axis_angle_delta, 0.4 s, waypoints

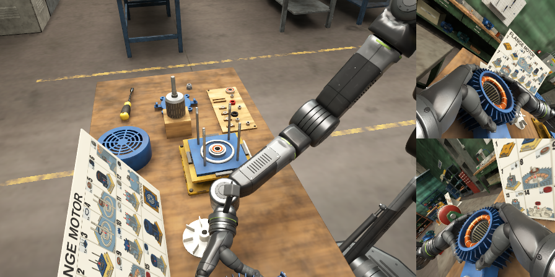R 592 -33 103, -5 96 -28, 100 4 -3, 96, tips 3 -25 114, 18 124 114, 2 124 116, -14 121 114, -28 109 99. L 590 20 102, 6 -96 -28, -100 -7 3, 96, tips 5 26 115, 18 -123 114, 1 -123 117, -15 -120 114, -28 -108 100. Base. Camera 750 159 702, -37 -68 -64, -87 49 -1

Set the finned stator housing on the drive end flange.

right position: -0.4 2.0 5.4; rotation: 0.64 -0.67 0.38 2.0; thumb: 1.1 1.5 0.7; index: 0.3 -1.4 0.7; middle: 0.3 -1.0 0.4; ring: 0.2 -0.4 0.1; little: 0.0 0.0 -0.1
left position: -0.2 -2.2 5.5; rotation: -0.51 -0.82 -0.25 1.9; thumb: 1.0 -1.2 0.6; index: 0.3 1.4 0.7; middle: 0.3 1.2 0.4; ring: 0.2 0.5 0.2; little: 0.0 -0.1 0.0
base: 0.0 0.0 0.0
